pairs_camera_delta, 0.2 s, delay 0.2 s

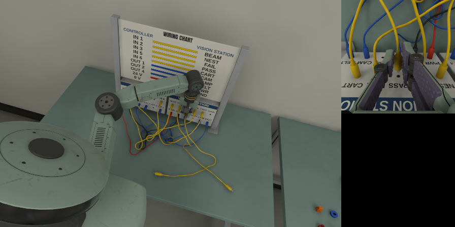R 78 1 1219, -8 56 82, -96 -26 8, 12. Base. Camera 1041, 12 -65 -75

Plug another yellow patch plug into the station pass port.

position x=+3 y=-11 z=+8 grip=-12 | base forward=+0 left=+0 turn_left=+0.0
